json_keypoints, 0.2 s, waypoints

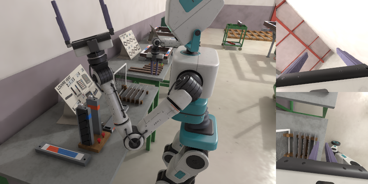R 340 -433 185, 0 0 -100, -100 -1 0, 26. L 419 409 747, 23 7 97, 80 55 -23, 128. Base. Camera 47 966 772, 26 -84 -47, -95 -30 2
{"right": {"points": [340.3, -433.2, 305.1, 363.3, -433.0, 185.1, 317.5, -433.6, 185.1]}, "left": {"points": [391.2, 400.0, 630.7, 478.0, 449.8, 730.0, 359.6, 367.9, 764.3]}, "base": [0.0, 0.0, 0.000]}

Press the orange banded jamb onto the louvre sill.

{"left": {"points": [390.8, 400.3, 630.7, 477.5, 450.0, 730.1, 359.0, 368.2, 764.2]}, "base": [0.1, 0.0, 0.000]}
